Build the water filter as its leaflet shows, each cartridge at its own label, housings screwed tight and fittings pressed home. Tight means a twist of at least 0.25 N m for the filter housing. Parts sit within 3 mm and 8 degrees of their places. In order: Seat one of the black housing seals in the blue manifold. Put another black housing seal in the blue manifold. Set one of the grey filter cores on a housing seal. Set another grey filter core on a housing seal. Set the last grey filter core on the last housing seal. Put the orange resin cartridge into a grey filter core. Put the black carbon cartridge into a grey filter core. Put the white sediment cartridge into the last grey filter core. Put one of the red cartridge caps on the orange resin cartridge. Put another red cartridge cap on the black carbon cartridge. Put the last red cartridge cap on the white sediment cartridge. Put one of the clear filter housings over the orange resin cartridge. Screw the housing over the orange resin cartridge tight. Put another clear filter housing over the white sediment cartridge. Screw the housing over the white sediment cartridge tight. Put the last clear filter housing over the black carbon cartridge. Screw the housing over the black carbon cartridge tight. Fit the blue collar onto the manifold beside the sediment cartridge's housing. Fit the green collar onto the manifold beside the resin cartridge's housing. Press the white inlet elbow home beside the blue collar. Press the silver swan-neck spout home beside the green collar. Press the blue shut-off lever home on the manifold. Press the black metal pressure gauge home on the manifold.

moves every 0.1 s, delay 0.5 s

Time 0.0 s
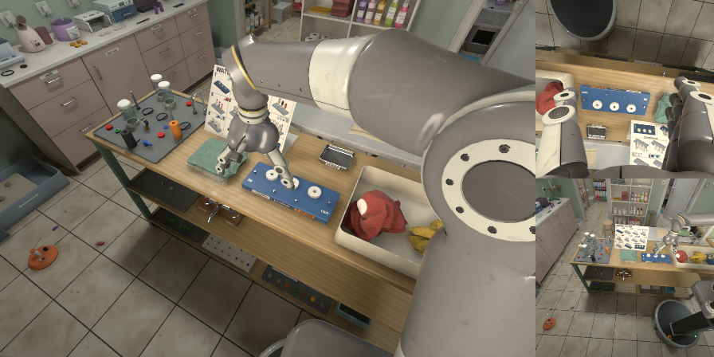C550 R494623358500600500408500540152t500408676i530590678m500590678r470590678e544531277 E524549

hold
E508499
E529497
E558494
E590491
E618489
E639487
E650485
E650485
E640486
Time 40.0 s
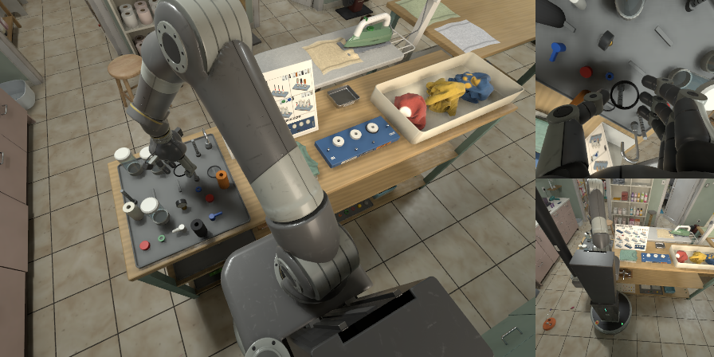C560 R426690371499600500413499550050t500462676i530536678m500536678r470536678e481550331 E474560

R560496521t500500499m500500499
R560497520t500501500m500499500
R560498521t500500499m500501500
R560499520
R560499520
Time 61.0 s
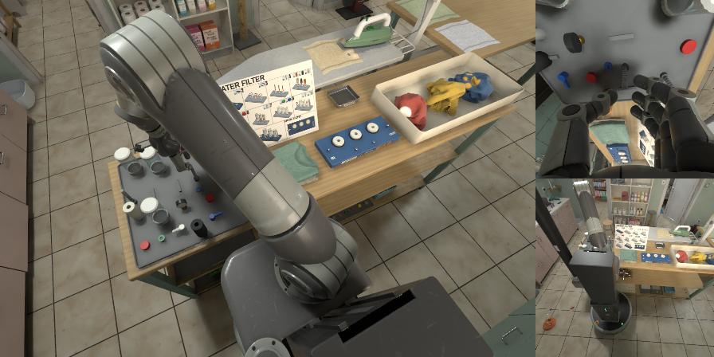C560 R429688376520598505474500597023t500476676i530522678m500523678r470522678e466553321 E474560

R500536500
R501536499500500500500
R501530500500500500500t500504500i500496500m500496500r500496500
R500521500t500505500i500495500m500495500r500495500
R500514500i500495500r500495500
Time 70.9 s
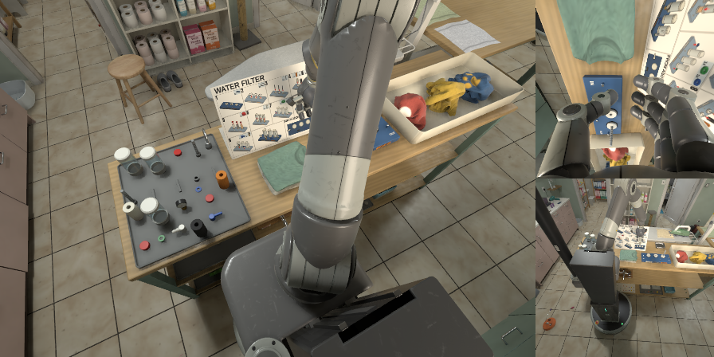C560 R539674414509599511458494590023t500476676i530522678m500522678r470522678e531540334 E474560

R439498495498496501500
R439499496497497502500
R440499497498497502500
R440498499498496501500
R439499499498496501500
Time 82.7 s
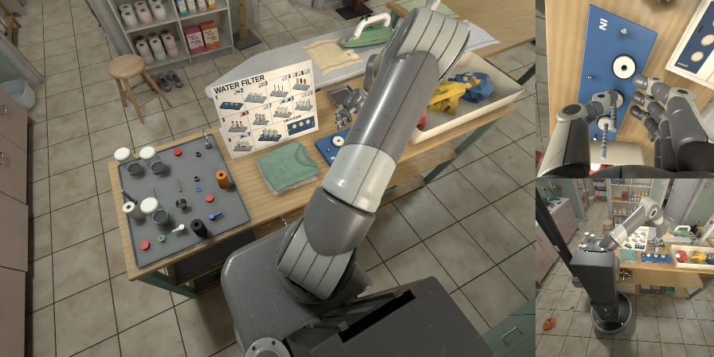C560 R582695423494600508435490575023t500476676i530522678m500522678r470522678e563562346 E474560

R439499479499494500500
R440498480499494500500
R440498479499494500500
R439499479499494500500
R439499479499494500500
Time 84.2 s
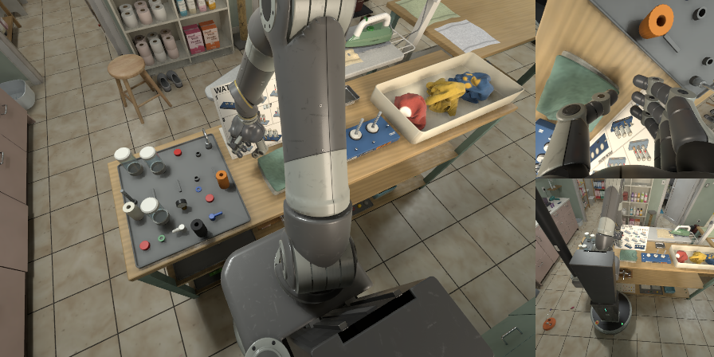C560 R481691388496600502413496548023t500476676i530522678m500522678r470522678e512542336 E474560

R439499479499494500500
R439499479500494500500
R440499479500494500500
R440498479500494500500
R440499479500494500500
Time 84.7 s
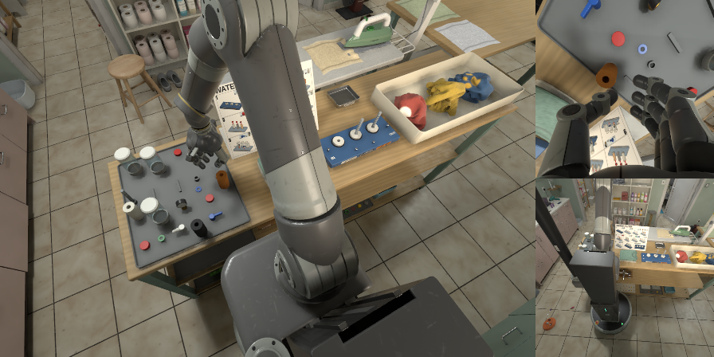C560 R447690376498600501408498538023t500476676i530522678m500522678r470522678e494544333 E474560

R439499479500494500500
R439499479500494500500
R442499480500494500500
R446500481500494500500
R456500485500495500500
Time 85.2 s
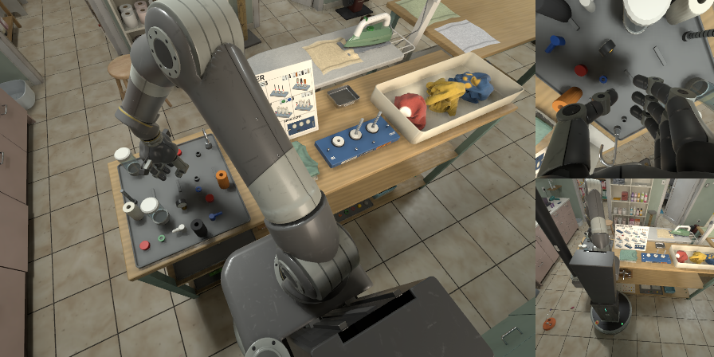C560 R414690365499600500404499527023t500476676i530522678m500522678r470522678e476552330 E474560

R472501490500497500500
R485501495
R494501498
hold
R500500500
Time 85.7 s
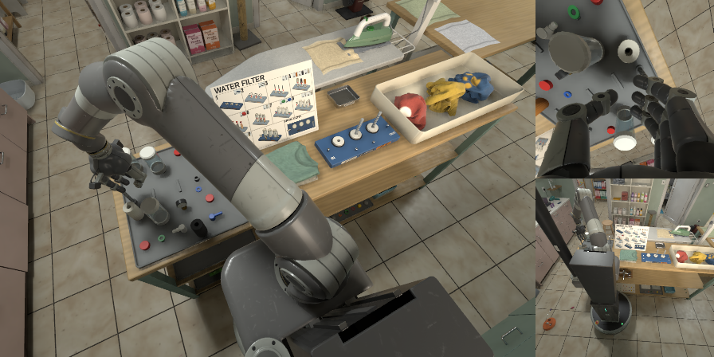C560 R381689353500600499401501516023t500476676i530522678m500522678r470522678e458565325 E474560

hold
hold
hold
hold
R500506500500499501500
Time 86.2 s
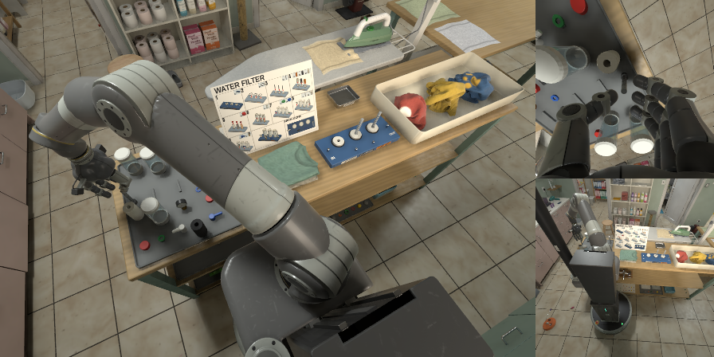C560 R372690350501600499401501513023t500476676i530522678m500522678r470522678e452571323 E474560

R501514501
R501526501
R500534501501500500500
R500534499
R500527499t500504500i500496500m500495500r500496500
R501519501t500505500i500495500m500494500
R501513501t500505500m500494500r500496500
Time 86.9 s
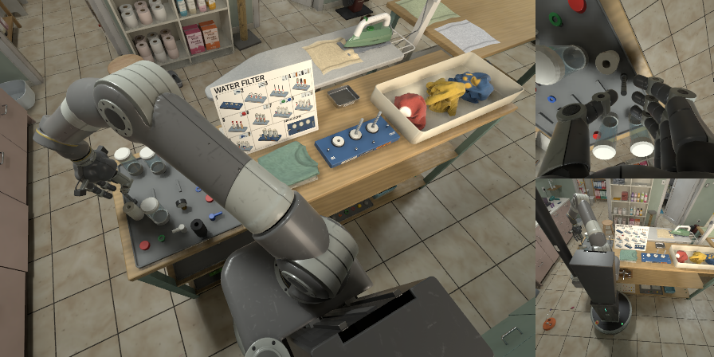C560 R372693350500600499401500512023t500476676i530522678m500522678r470522678e452572324 E474560

Rt500505500i500495500m500495499r500495500
R500501500t500501500i500499500m500499500r500499500
Rt500504499i500498500m500497499r500498500
Rt500501500m500499500
R500499500t500504498i500498499m500498499r500498499
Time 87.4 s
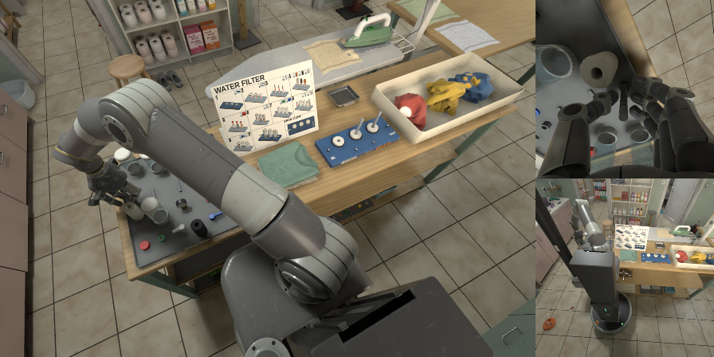C560 R373708350500600500401500512019t500477676i530520678m500520678r470520678e448581325 E474560

R500493500t500506498i500497499m500496499r500497499
R502484500t500507497i500497499m500495498r500497499
R507475502t500506498
R515470505m500494498
R530470510r500499500
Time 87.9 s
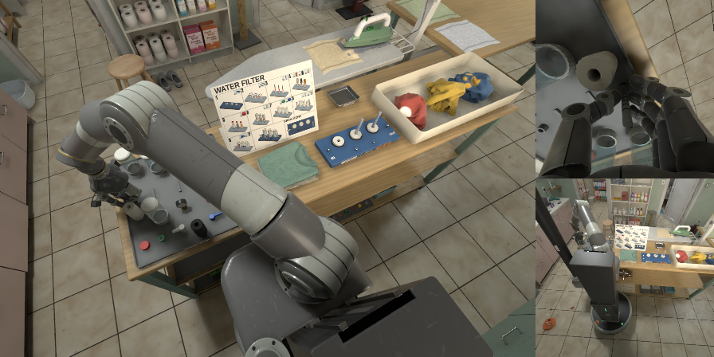C560 R372710351500600500401500512010t500482676i530515678m500515678r470516678e448582325 E474560

R544473515t500504499i500499500
R553478518
R556483519
R557488519
R558490520t500503499
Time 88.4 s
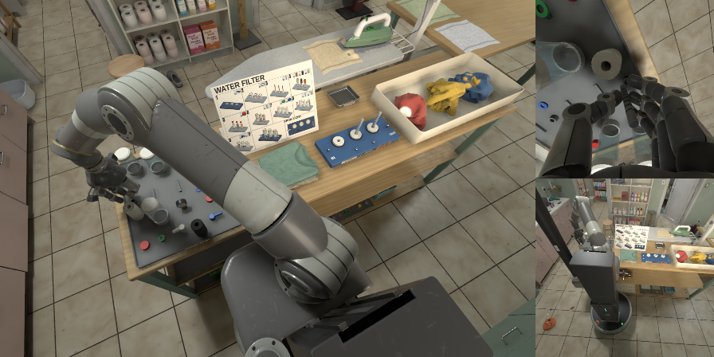C560 R376700352500600501401499513008t500485675i530512677m500516678r470513677e452574325 E474560

R559492520t500502499m500495498
R559493520i500501500
R558494519r500501500
R558495519
R558496520
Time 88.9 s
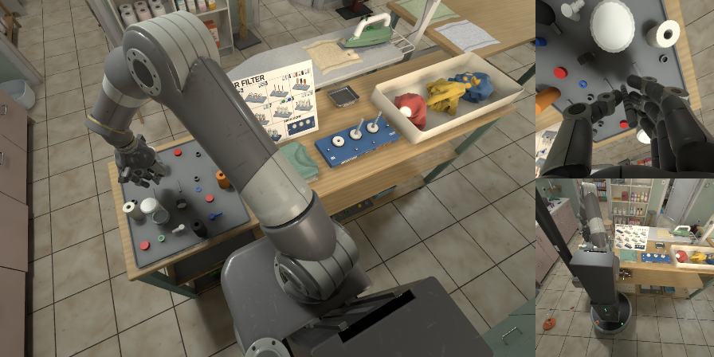C560 R404689361499600501401499512008t500485675i530512677m500516678r470512677e471555329 E474560

R558497520t500503499m500494498
R558498520t500504499i500499500r500499500
R558498519
R558498520
R558498520t500503499
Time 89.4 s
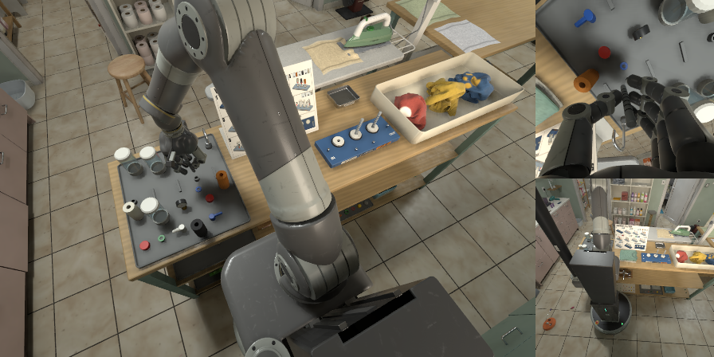C560 R436686372499600501401499512008t500484675i530512677m500516678r470513677e490544331 E474560

R559499520
R559499520t500502499i500501500m500495498r500501500
R558500519m500495499
R558500519
R559501520
